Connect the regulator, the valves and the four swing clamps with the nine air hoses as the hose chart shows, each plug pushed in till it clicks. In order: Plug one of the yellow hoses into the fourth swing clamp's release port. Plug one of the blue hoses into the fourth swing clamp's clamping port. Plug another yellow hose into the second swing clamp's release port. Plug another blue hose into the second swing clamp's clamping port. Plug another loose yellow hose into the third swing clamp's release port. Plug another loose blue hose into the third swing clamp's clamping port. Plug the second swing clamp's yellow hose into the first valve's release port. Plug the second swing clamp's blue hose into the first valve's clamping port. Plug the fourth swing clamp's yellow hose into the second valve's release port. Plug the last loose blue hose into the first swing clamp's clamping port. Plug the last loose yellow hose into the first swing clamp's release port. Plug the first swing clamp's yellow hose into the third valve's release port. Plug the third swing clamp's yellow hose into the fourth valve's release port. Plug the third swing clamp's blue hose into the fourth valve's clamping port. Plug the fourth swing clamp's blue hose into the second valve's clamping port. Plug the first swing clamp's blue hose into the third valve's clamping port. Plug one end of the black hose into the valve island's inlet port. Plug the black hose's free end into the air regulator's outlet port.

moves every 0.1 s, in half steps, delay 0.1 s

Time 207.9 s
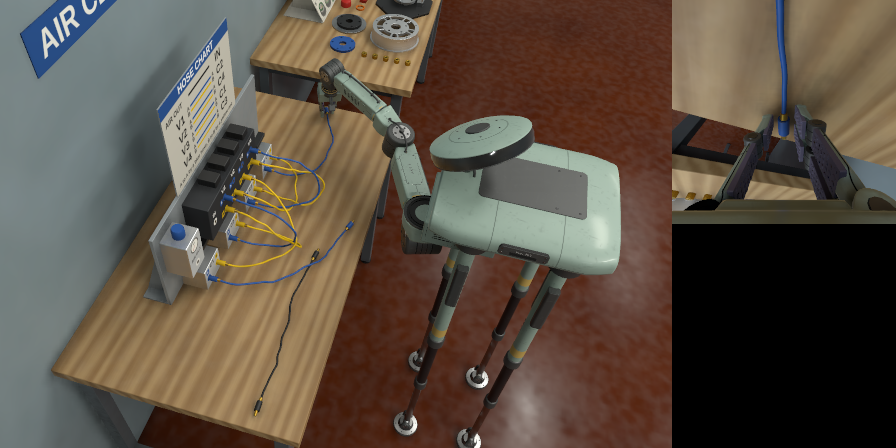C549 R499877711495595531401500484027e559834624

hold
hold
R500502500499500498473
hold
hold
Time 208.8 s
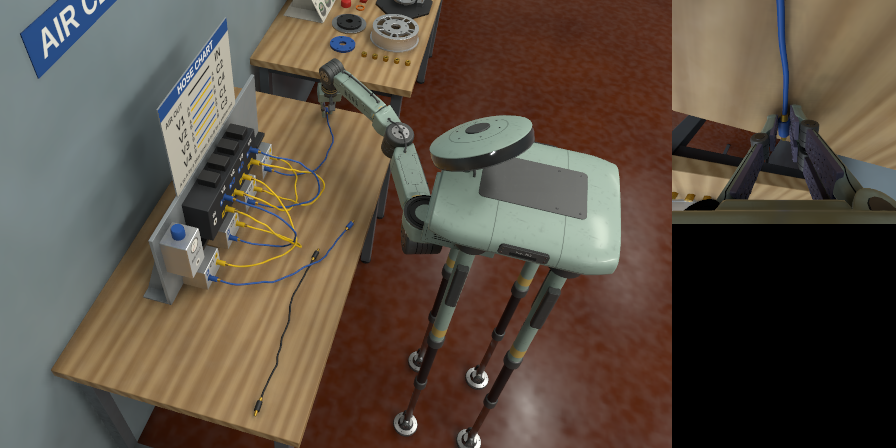C549 R499878711495595530401500484014e559834623

hold
hold
hold
R500500500500500500513
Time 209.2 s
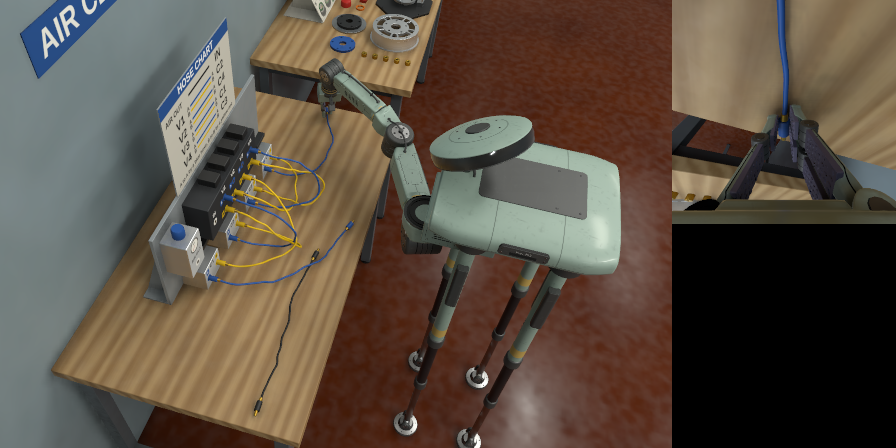C549 R499878711495595530401500484014e559834623

hold
hold
hold
hold
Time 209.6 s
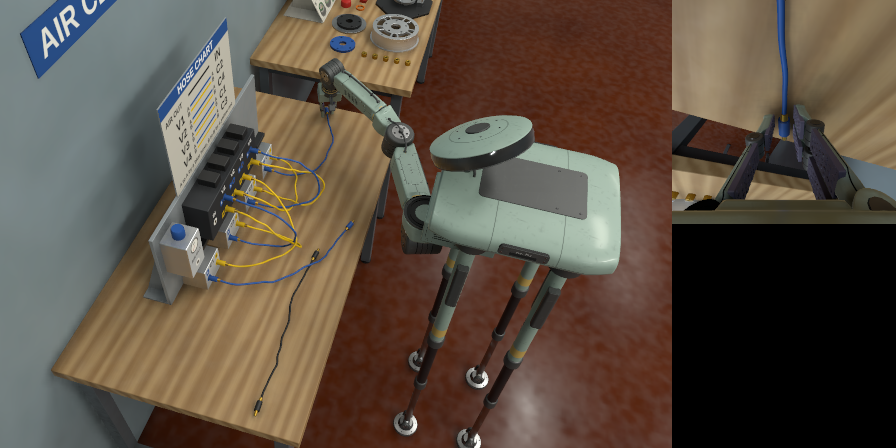C549 R500877711495595530401500484027e559834623

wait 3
R500486500
R500472500
R500464500
R500468500
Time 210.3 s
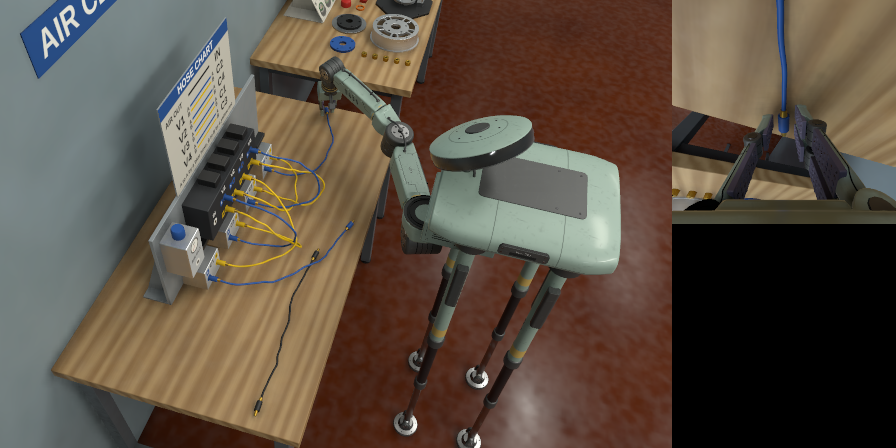C549 R499875711495595530401500484027e558832623

R500478500
R501484502
hold
hold
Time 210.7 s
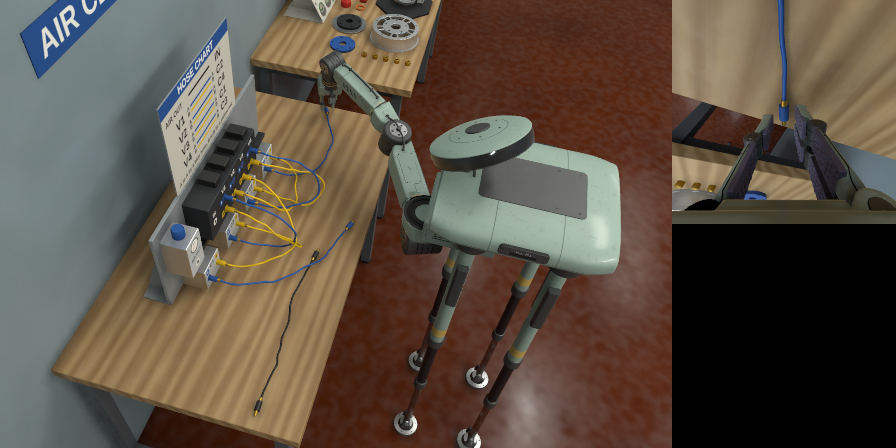C549 R500869711495595530401500484027e556830622

hold
R500516503
R500530506502498499500
R501534507
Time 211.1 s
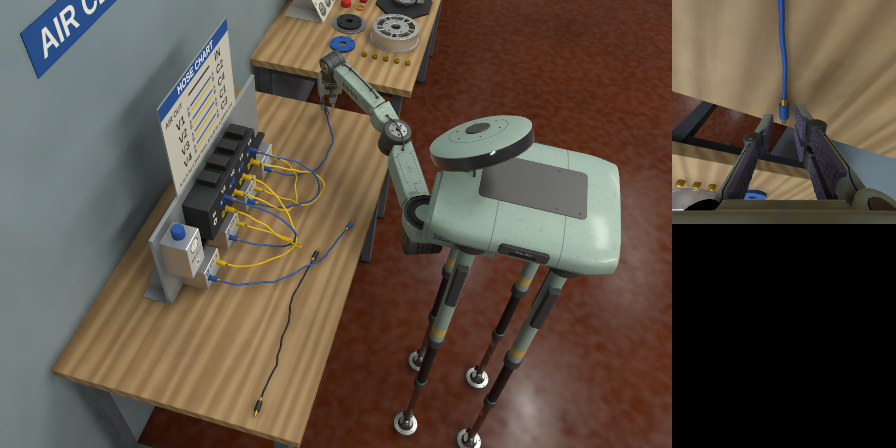C549 R500870712495595530401500484027e556830622

R501530504
R500524500
R500516500
hold
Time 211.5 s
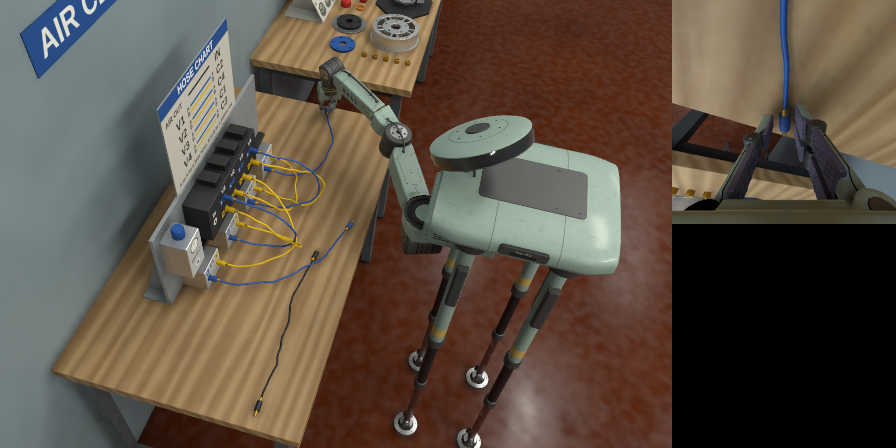C549 R500876712495595531401501484027e557834623

R500502500
hold
hold
R500502500500500500473
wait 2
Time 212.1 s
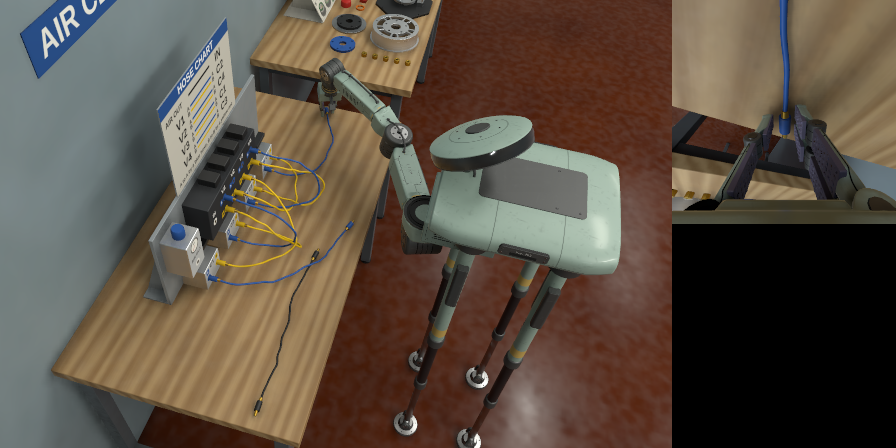C549 R500877712495595531401500484027e557834623

hold
hold
hold
hold
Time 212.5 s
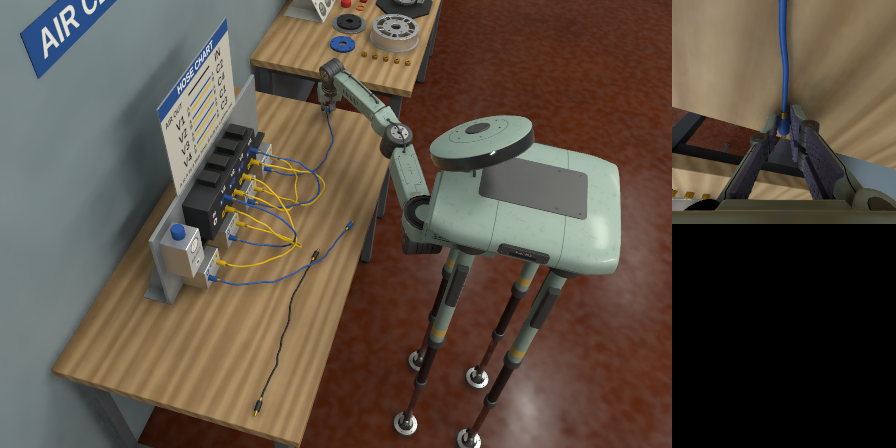C549 R500877712495595531401500484015e557834623

hold
hold
hold
R498478494
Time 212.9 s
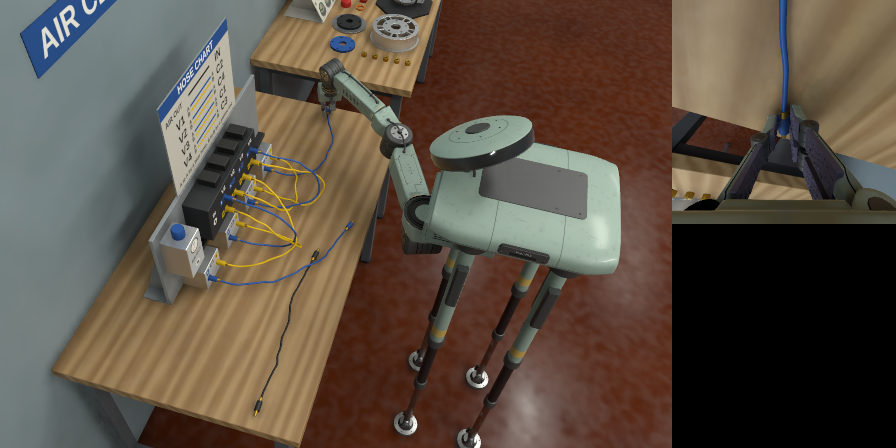C549 R500877712495595531401500484014e557834623

R495452486
R493428468500496500500e516460497
R489420451500492500500e531456496
R483426430500486500500e547462499
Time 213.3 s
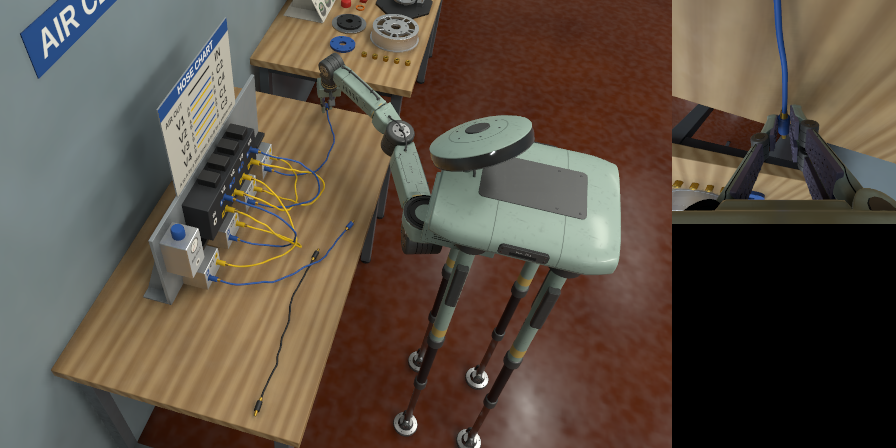C549 R499869709495595531402500483014e559830623

R477440411498480501500e554470501
R475452402497478500500e551478498
R474456401497478500500e537478497
R472458399497476500500e530478495
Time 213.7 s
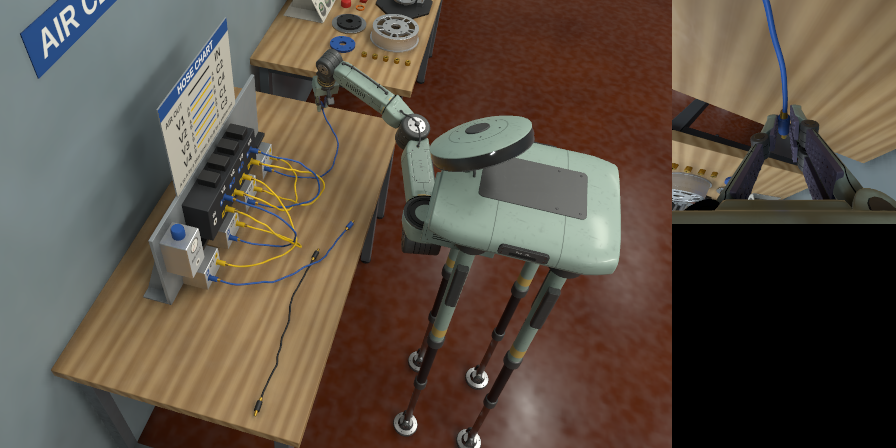C549 R494855692491595531405500470014e570823622

R475456399497476500500e522478494
R475456399497476500500e516482494
R472456399497476500500e508480493
R472456399499476498500e503478492
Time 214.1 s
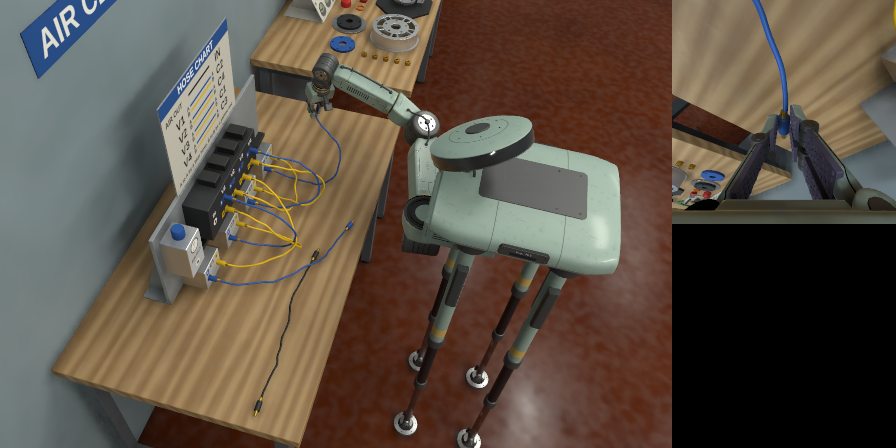C549 R488846670486595529411500454014e576818621

R472456399499476498500e498478491
R474458401497476500500e491480492
R472456399497474500500e486478491
R474456398497474500500e484478490
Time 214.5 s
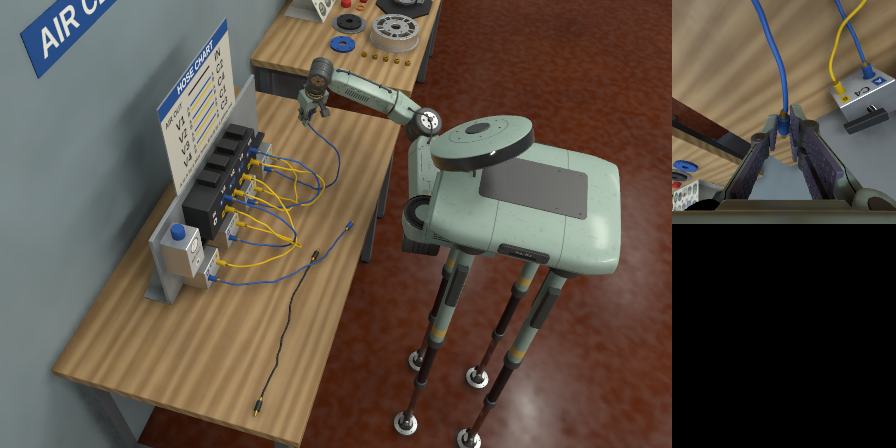C549 R482836649481595526421501439014e576813619

R472456399498476501500e479476489
R472458399500476500500e474476488
R473458396499476498500e470476487
R473458396497476500500e466476485
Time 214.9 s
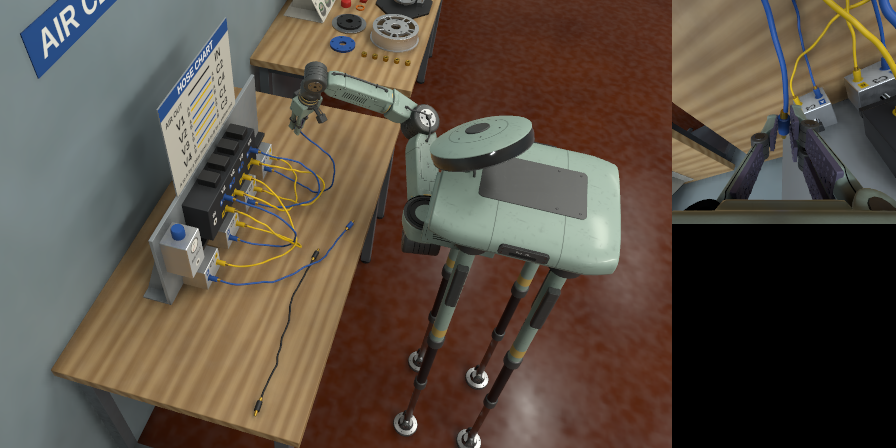C549 R476827627477595522433501426014e572808617

R474462401498476501500e466478485
R474468398500476500500e461478483
R473476396499476498500e457480482
R471484392499476498500e454484482
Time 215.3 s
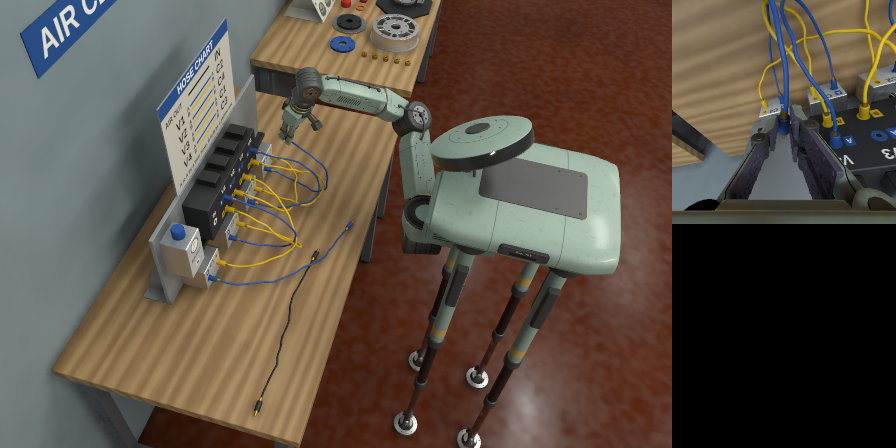C549 R471820608474595518446501416014e564803614

R473494393498476501500e456488483
R472500389498476501500e453490483
R470502390498476501500e447490480
R464510399500480500500e432506480
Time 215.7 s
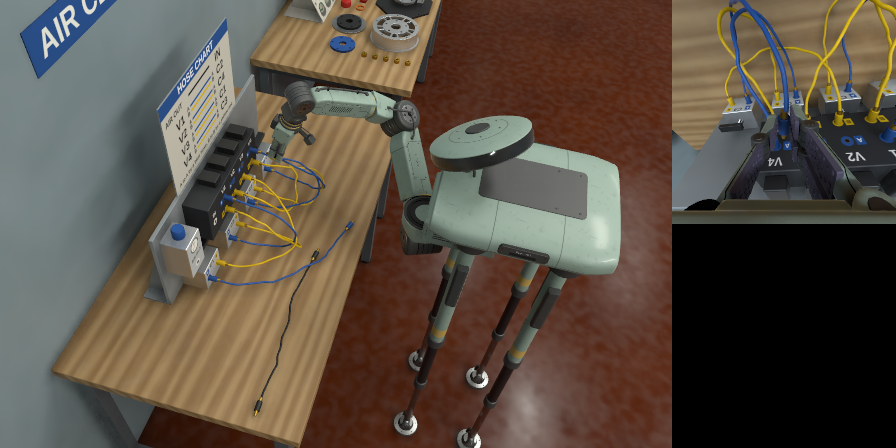C549 R464817582471595512464501407014e554799610

R456520411500484500500e421522479
R449528436497490500500
R448530463498494501500
R461524483
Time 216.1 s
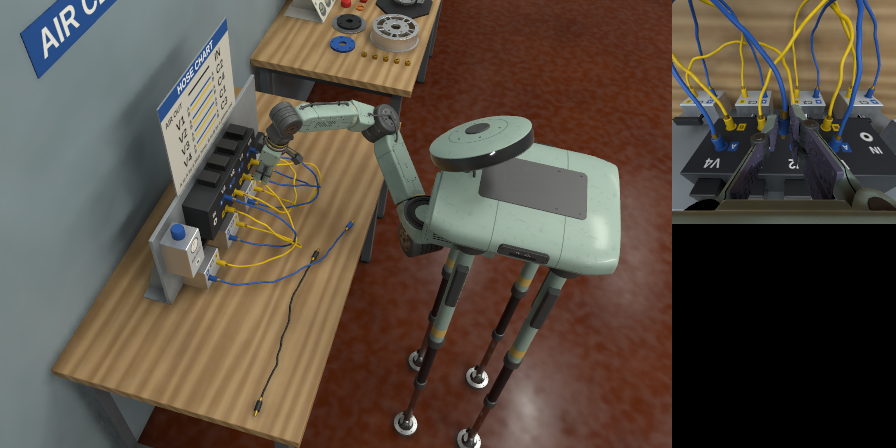C549 R454821563471595509475501403014e539802605

R476518494
R486510499
R492504499
hold
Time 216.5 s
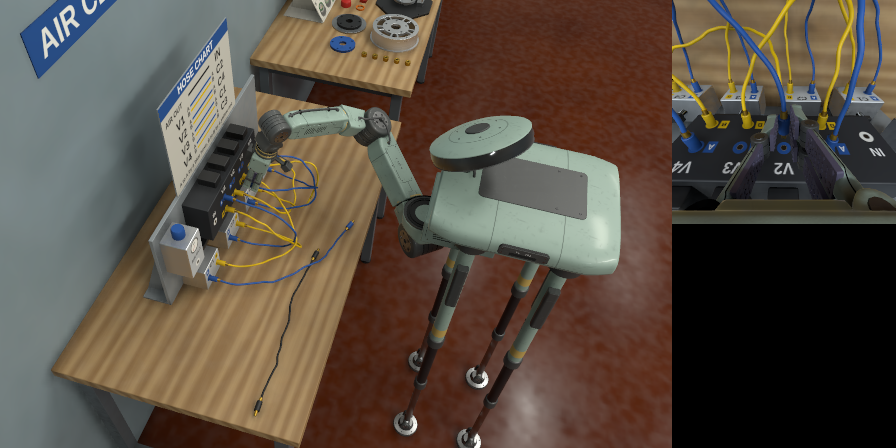C549 R448825561470595508476501403014e534804604

R500500500
hold
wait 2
R499496498499502498500
R496494501
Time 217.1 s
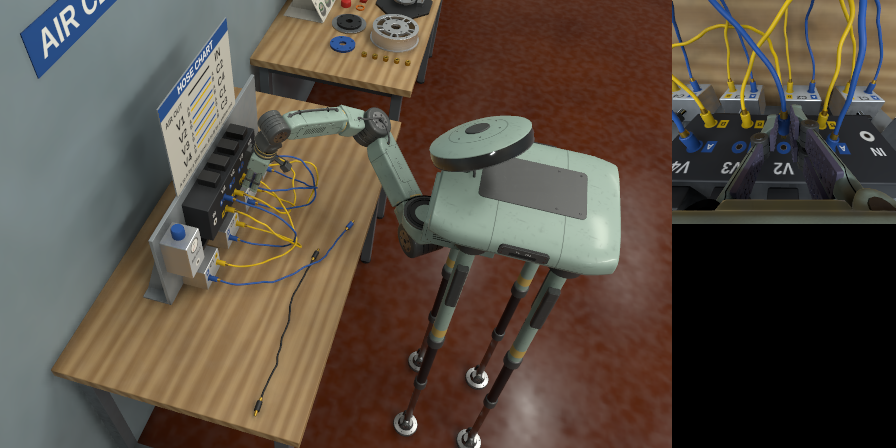C549 R448825561469595508476501403014e534804604

R491496502
R487500503498500501500
R484500503
R481500503
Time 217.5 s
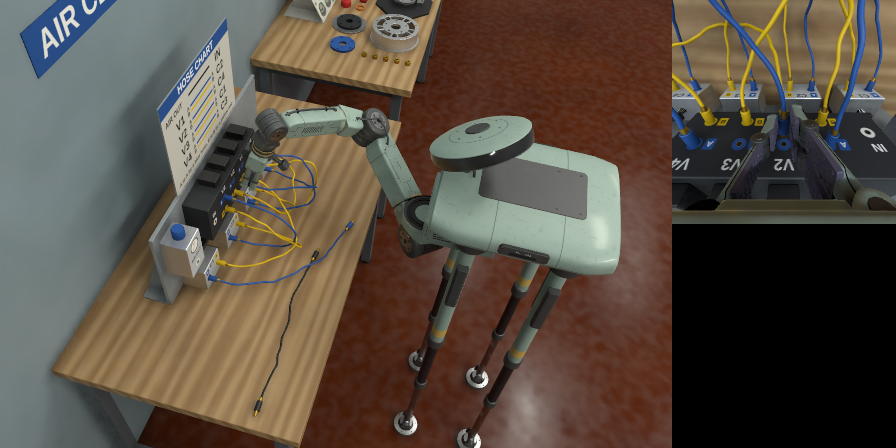C549 R446825562470595508476500403014e533804603

R484500503
R484500503
R480500504
R478500506
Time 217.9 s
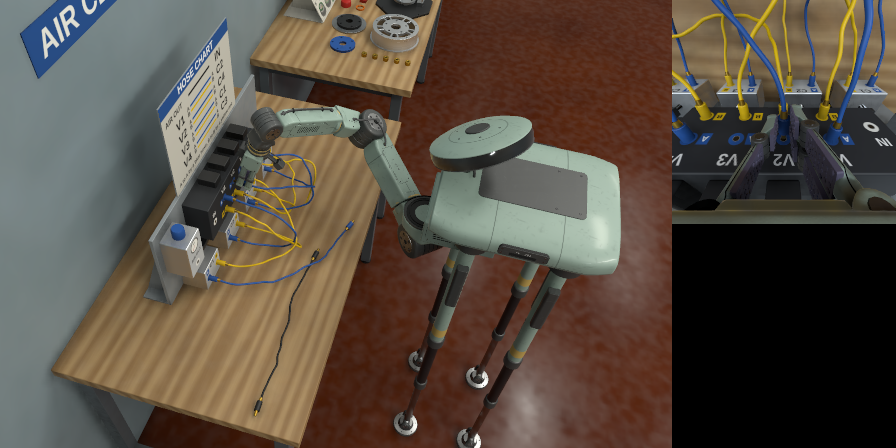C549 R443825562470595507476500403014e530804602

R484502503
R490502501
Re502494499
hold
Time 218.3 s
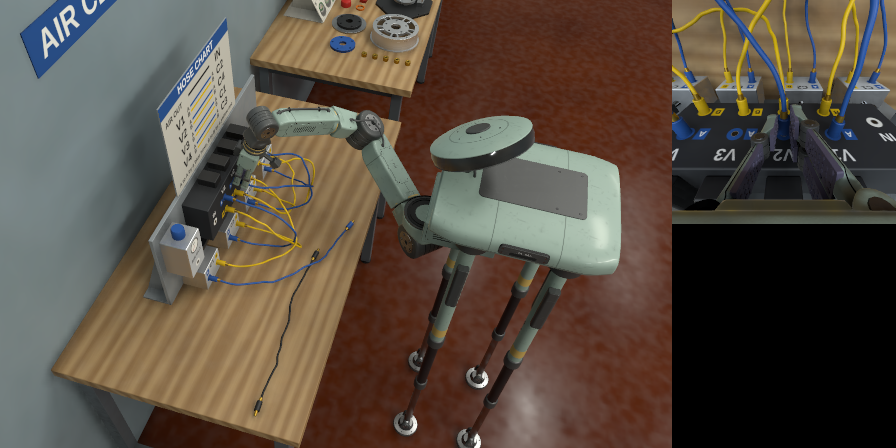C549 R441824563471595507476500403014e529804601

hold
R496502501
R500502500
hold
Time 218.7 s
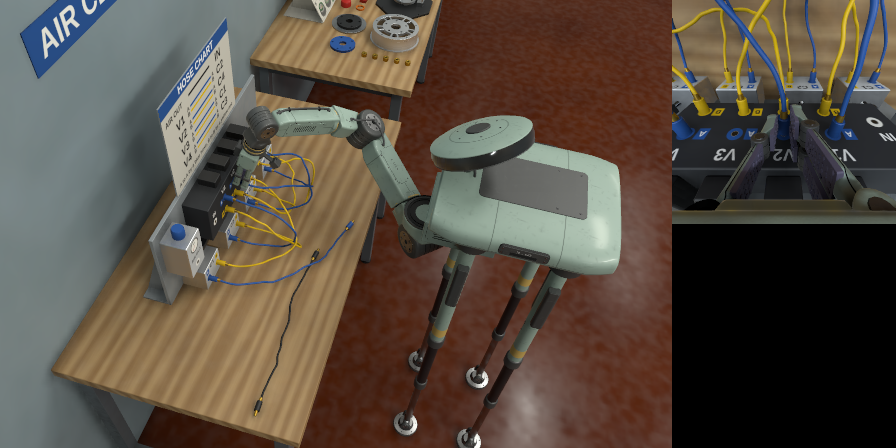C549 R441824563471595507476500403014e529804601

hold
hold
R499500498499500498510
R499500498499500498509
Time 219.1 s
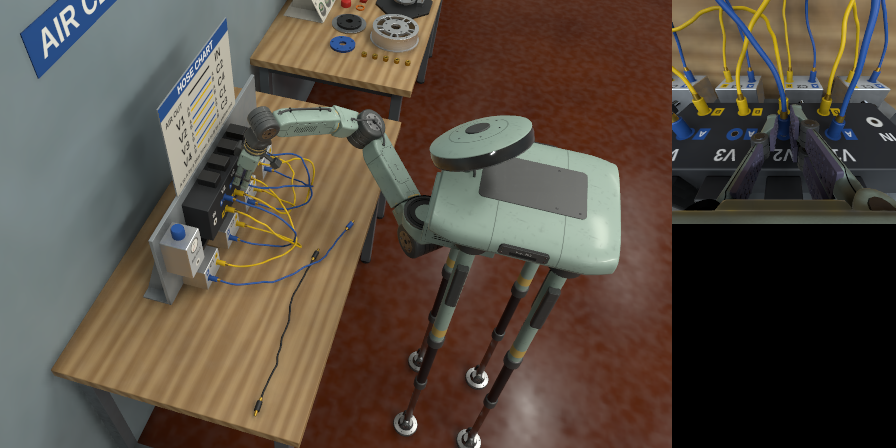C549 R441824563470595507476500403014e530804601

hold
hold
hold
hold
hold
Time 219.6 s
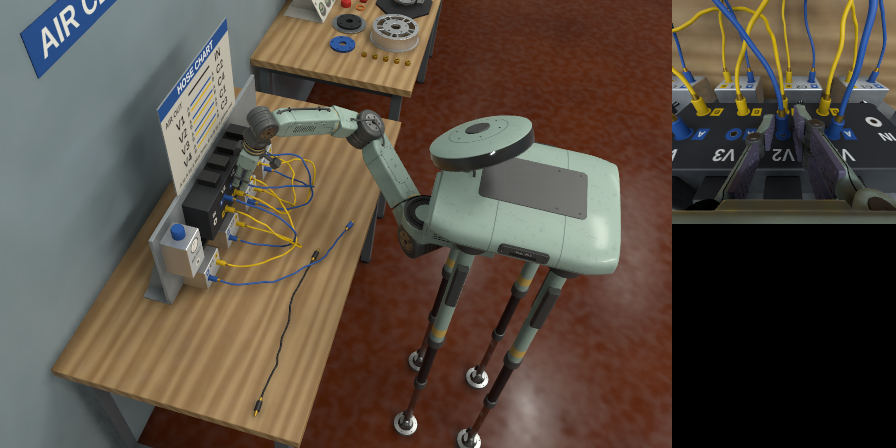C549 R441825563470595507476499403024e529804601

R506506500502500499500
R510510502503498497500
R507508502
hold
hold
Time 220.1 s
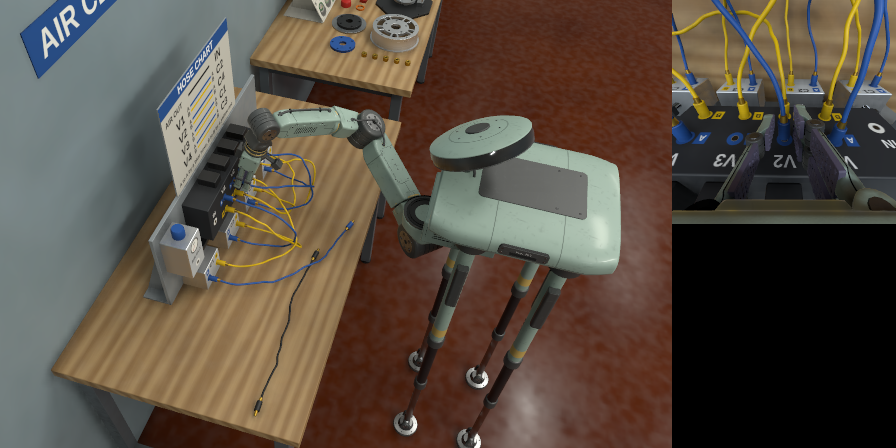C549 R442826563471595508476501403024e530804602

R500500500500500500476
hold
hold
hold
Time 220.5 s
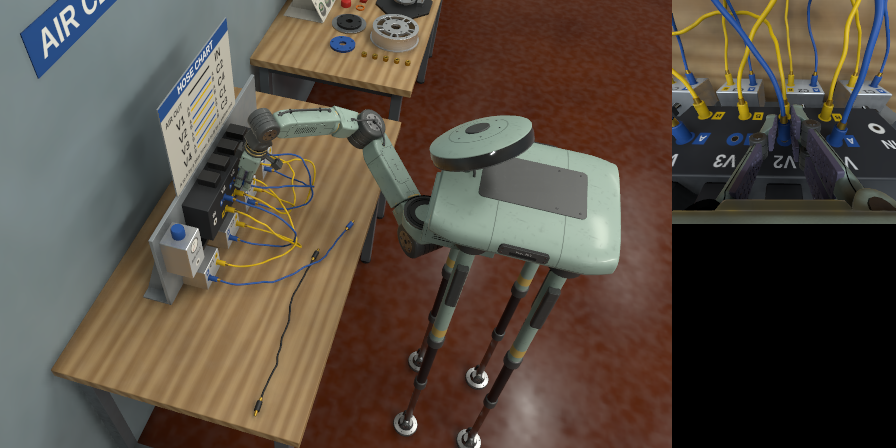C549 R442826563471595508476501403016e530804602

hold
hold
hold
hold
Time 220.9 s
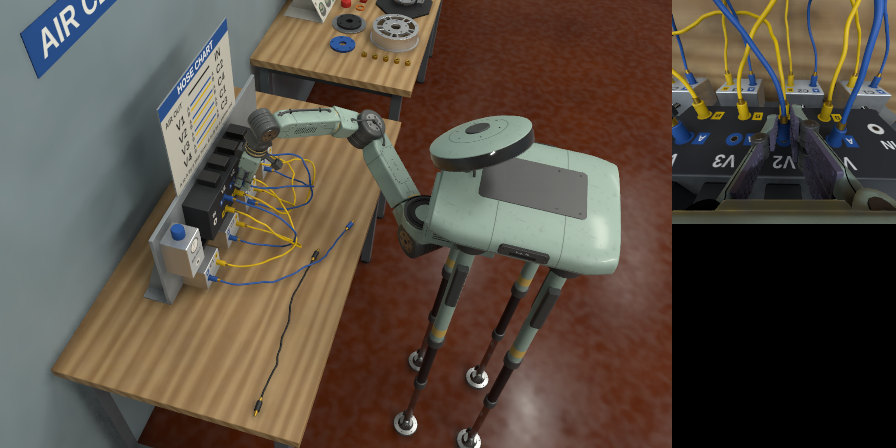C549 R442826563471595508477501403015e530804602

R500498500498502491500
R500496500497502487500
R496496501498502491500
R493498501
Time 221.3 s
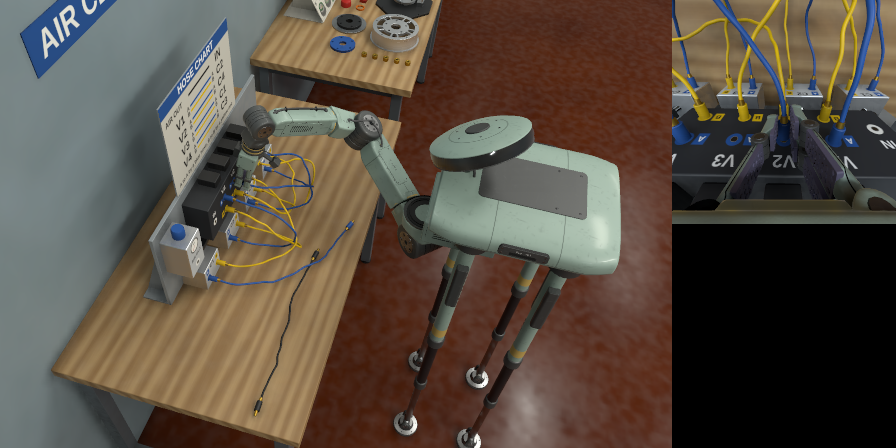C549 R442825563477597506477500403014e528804600

R490500504
R486500505
R483500505
R483500505
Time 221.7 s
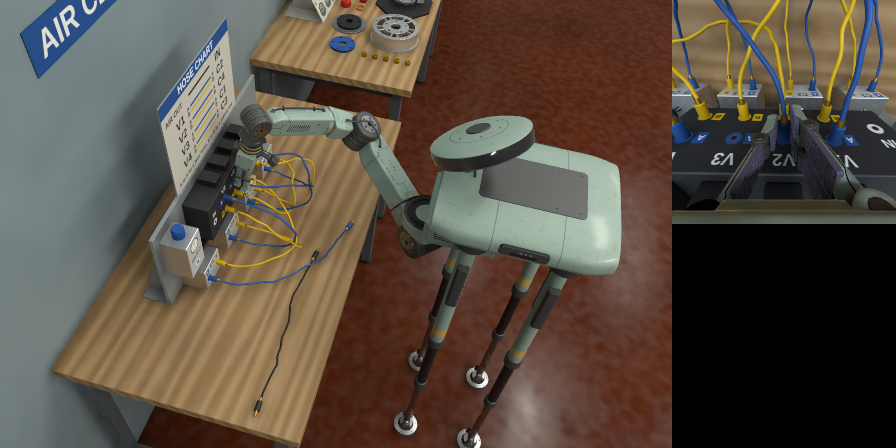C549 R441825563479598506477501403014e526804599

R483502505
hold
hold
hold
R496500501
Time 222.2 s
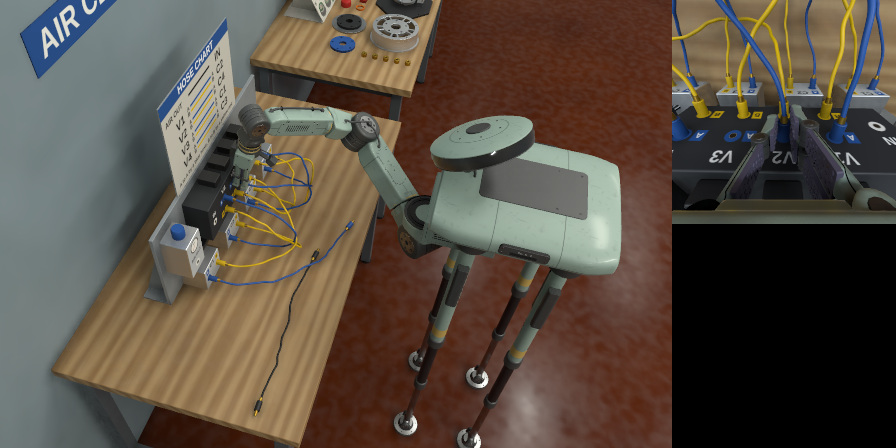C549 R440825563479598506477501403014e525804598

R501500502
hold
R501500502
hold
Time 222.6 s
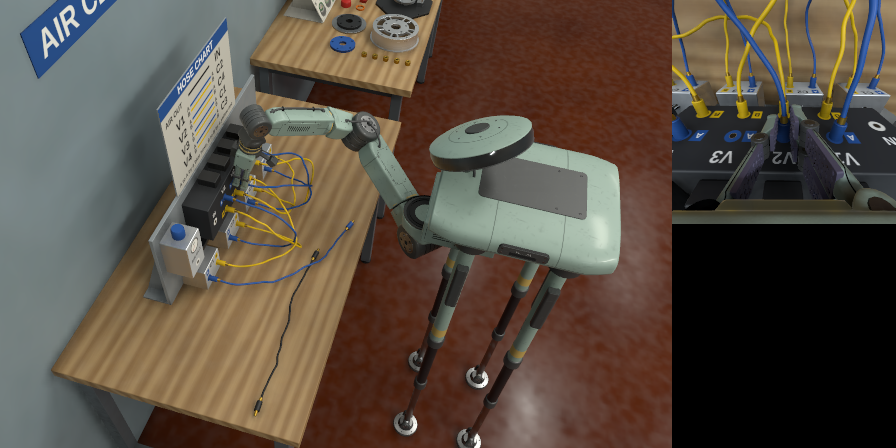C549 R440825563477597506477500403014e526804599

hold
R501500502499502498512
hold
hold
hold
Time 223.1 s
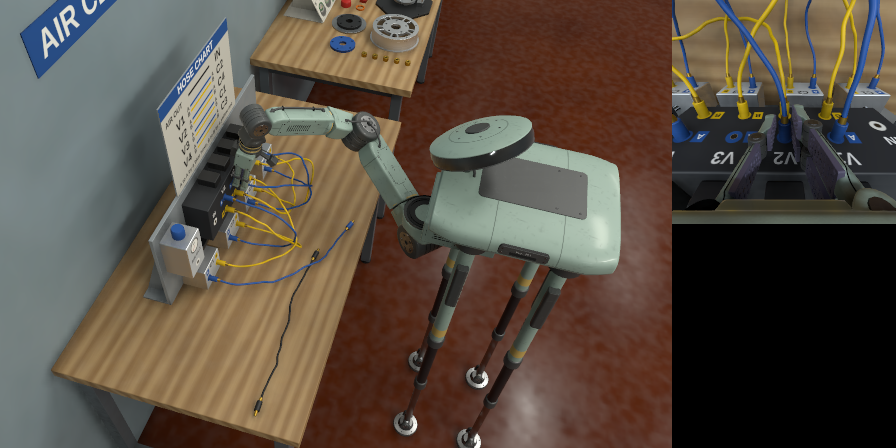C549 R440825563478597506476500403023e526804599

hold
hold
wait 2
R510476496e508482493
R524456494e515472492
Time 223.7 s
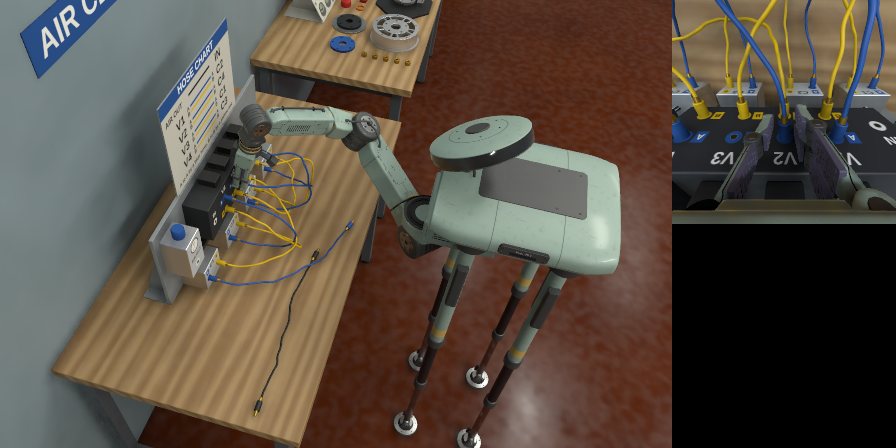C549 R441825563478597506476500403026e526804599

R550452499501504502500e532474506
R571466504500510500500e548480519
R578484506500522500500e552484523
R572498506500532500500e551486522
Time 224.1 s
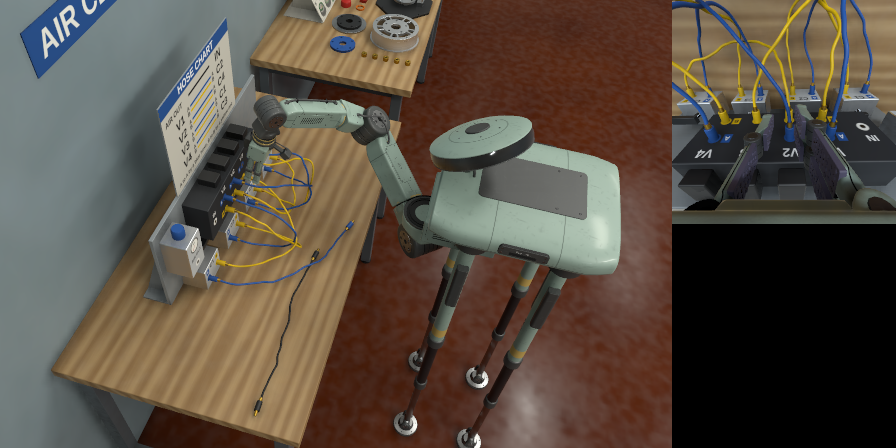C549 R450817563477597507472500404027e533799600

R563510505500536497500e547486517
R556516506500538497500
R555518505499540498500
R555520505499538498500
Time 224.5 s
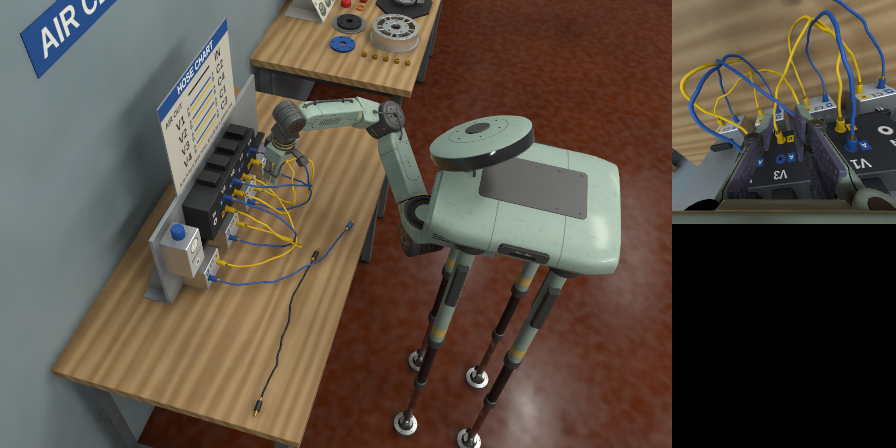C549 R466818564480597513446501416026e544796604

R553522506499538498500
R552524505499538498500e532502512
R551528503499538498500e520516517
R549532505499538498500
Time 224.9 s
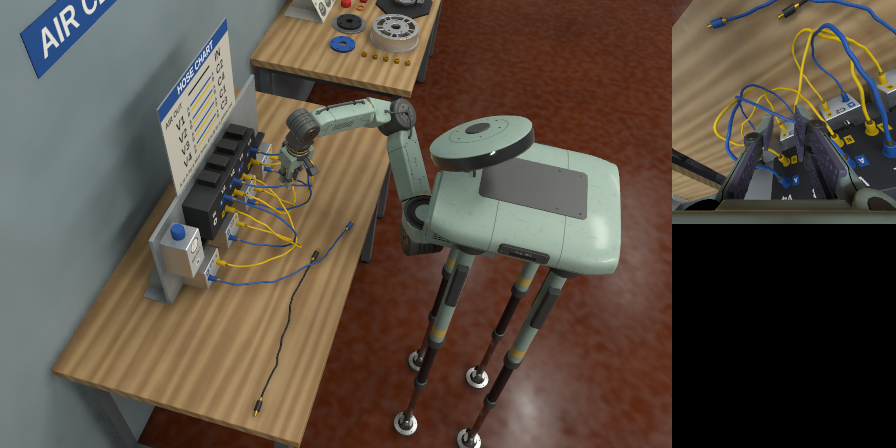C549 R478823565485597518424500435027e552795606

R545534506499538498500
R546536504499538498500
R544538504499538498500e528504510
R542540503499538498500e513522518
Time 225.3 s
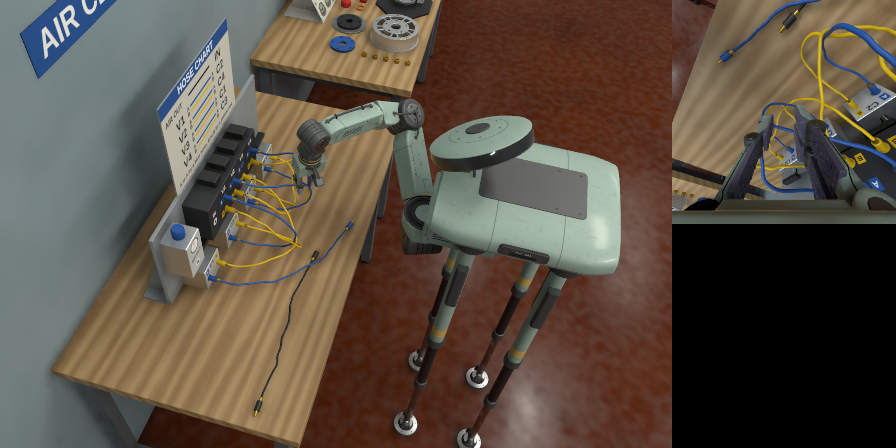C549 R488831566490597521409500459026e558797609

R541540504499538498500e513520515
R541542504500538500500e522512510
R541540504500538500500e521512511
R541542504499538498500e515524517
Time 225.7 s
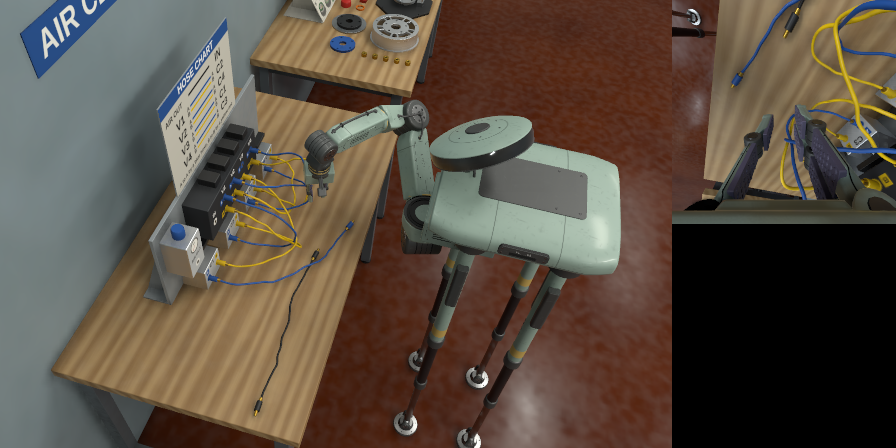C549 R497840566496597522401499487027e563800612

R538542504499538498500e518518514
R540542502499538498500
R540540502500538500500e528508507
R541542504500538500500e528516510
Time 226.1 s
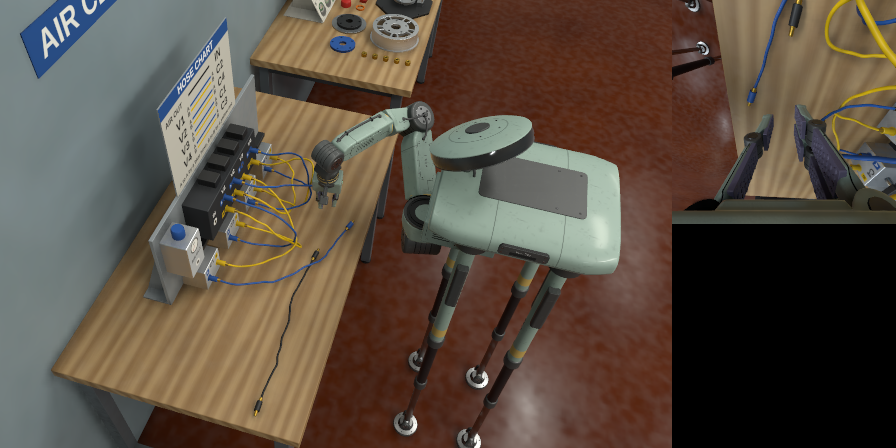C549 R505849567503598522401500515027e568803615

R541542504500538500500e531512508
R542542503498538501500e529518509
R542544503497532500500e530524513
R542546503499526498500
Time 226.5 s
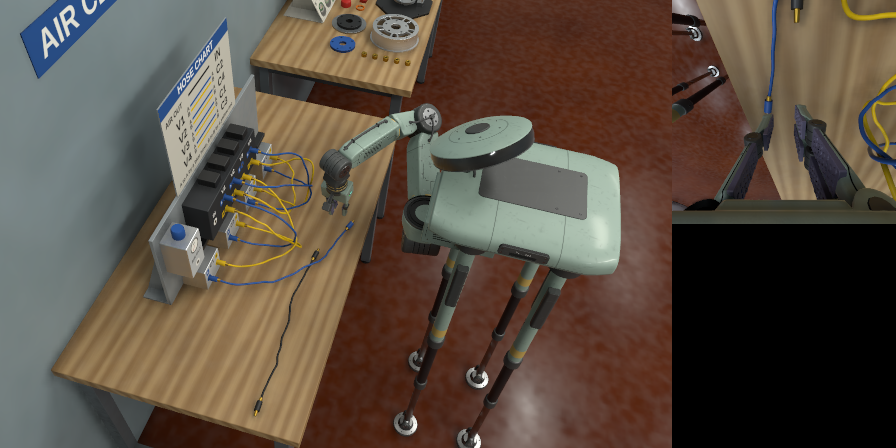C549 R514858567508598520410499543027e574807616

R532534503500514500500e533504501
R523522501500506500500e529496496
R511510501e517494495
R506506500
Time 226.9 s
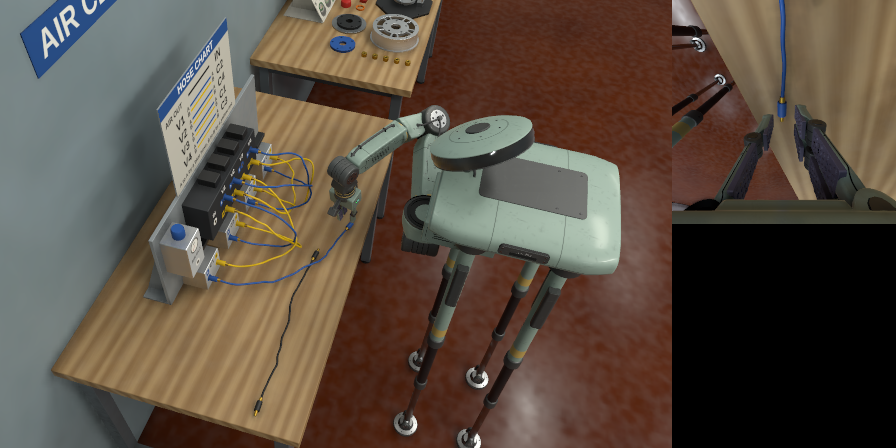C549 R521865568510598519414499551027e581808617

hold
hold
hold
R499520498500502500500
R500540497500506500500
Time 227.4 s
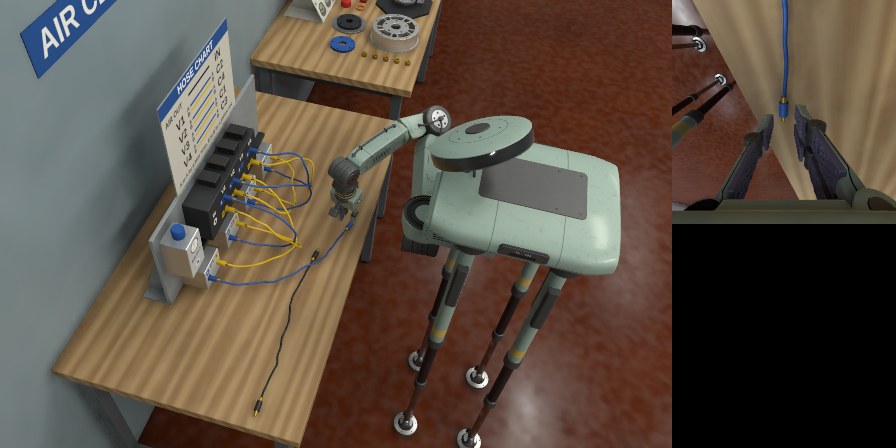C549 R521865568510598519414500551027e582808617

R500548497498506501500
R500544497498504501500
R502536499
R500524500
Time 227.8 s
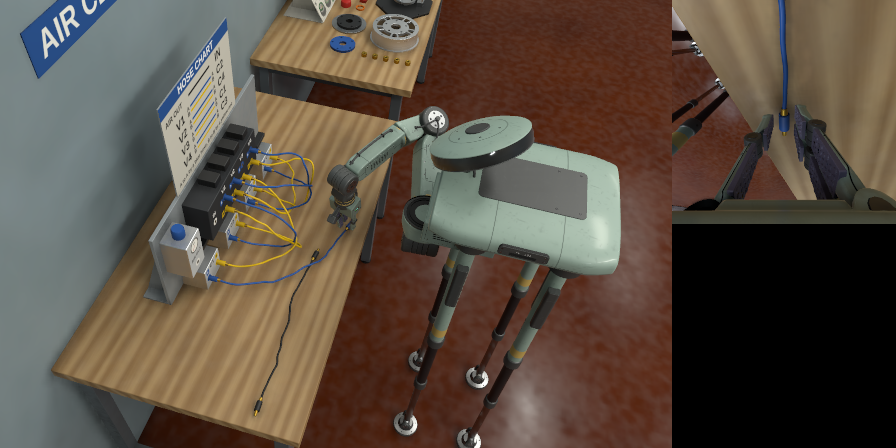C549 R521875567511598518416500554027e580811618

R500512500
hold
hold
R500502500499500498473
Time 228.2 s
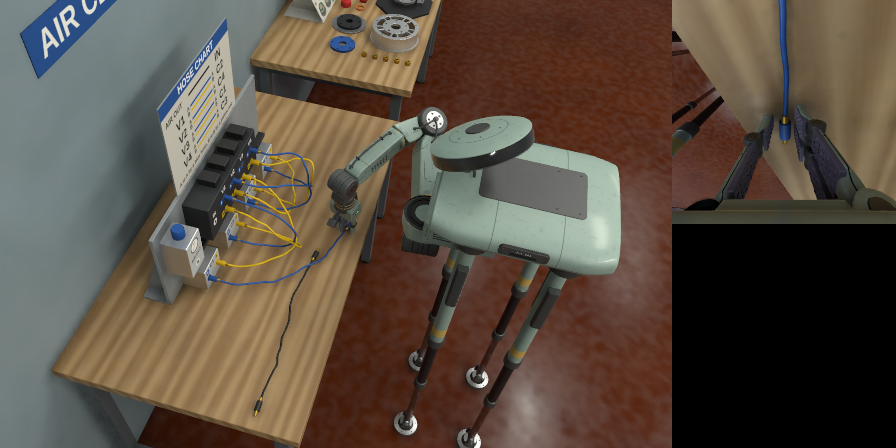C549 R521878567511598518416499554027e580812619

hold
hold
hold
hold
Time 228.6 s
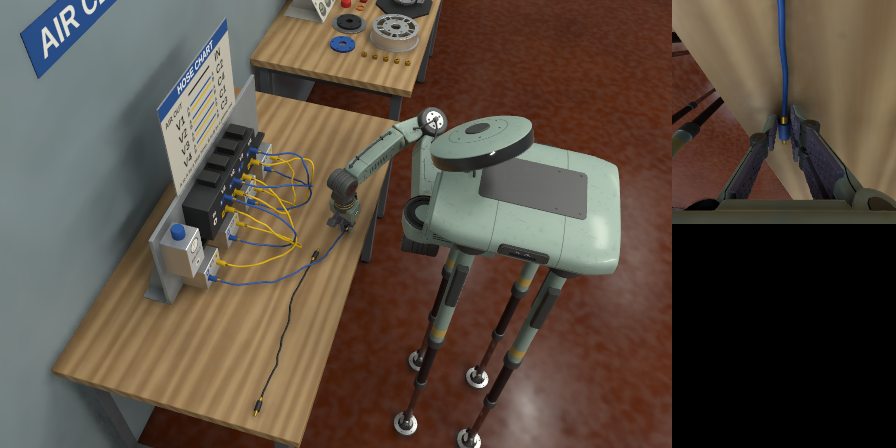C549 R521878567511598517416500554015e580812619

hold
hold
hold
hold
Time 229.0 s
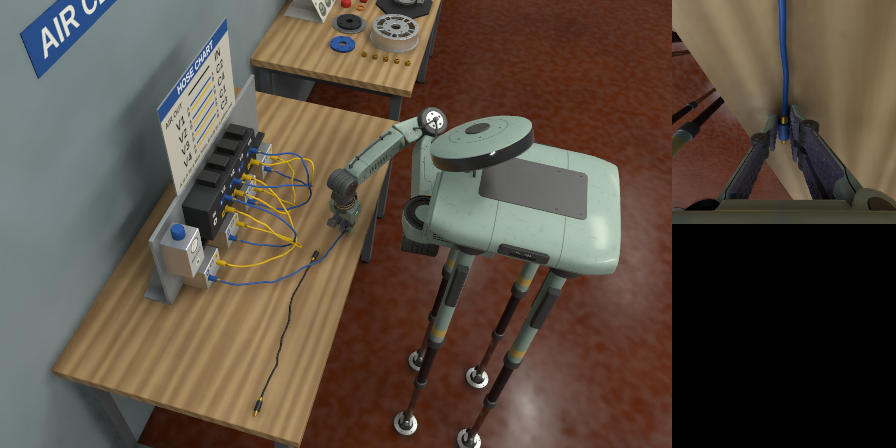C549 R521878567511598517416500554015e580812619

hold
R494476500
R487452501500496500500
R479438503500484500500
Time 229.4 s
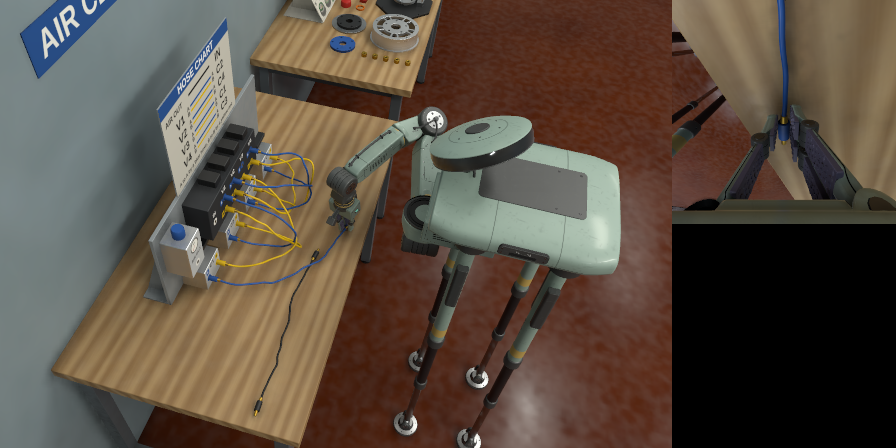C549 R520874567511598517416500554014e580811618

R474434504500474500500
R473440505502468499500
R471448504502462499500
R469454504500462500500
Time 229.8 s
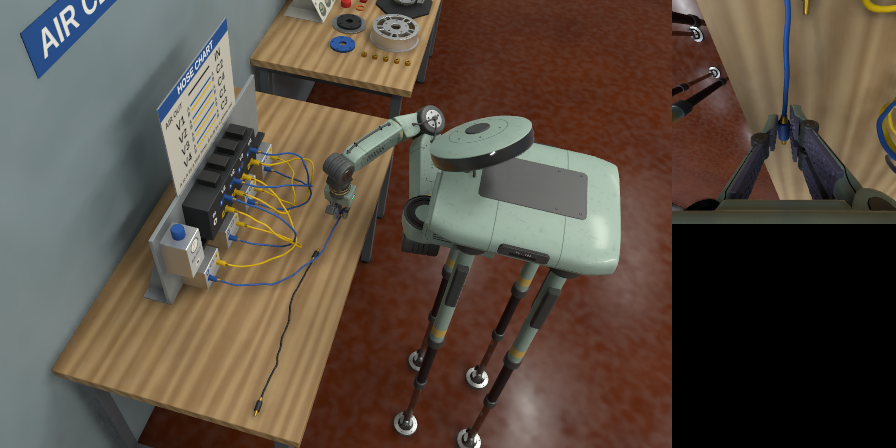C549 R515861568507598519407500536014e577809618

R466458506500464500500
R463460506500462500500
R463460506501462502500
R464460505501464502500
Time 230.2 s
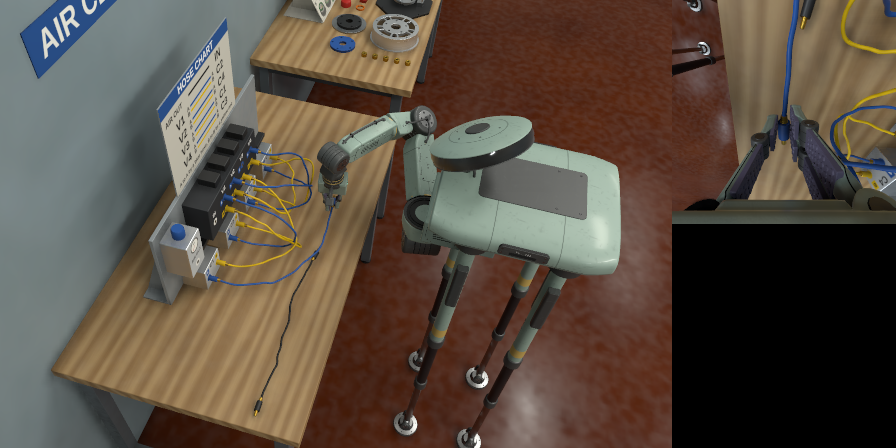C549 R508853569502598520401500511014e571811618

R461458505500462500500e484482490
R461460505500462500500e492470485
R464460505501462502500e486482491
R463460506501462502500e476498497
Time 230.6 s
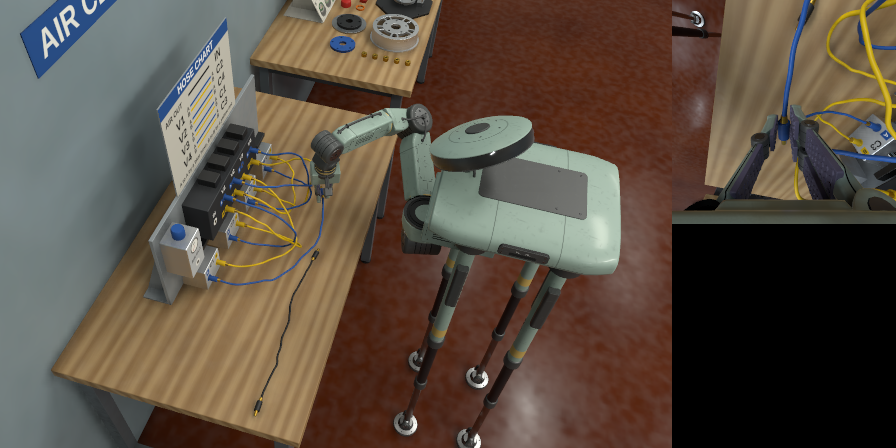C549 R499843571496598520402500480014e567808617

R463462506500464500500
R461462505500464500500e476496494
R461462505500462500500e491478487
R460462506501462502500e488480486
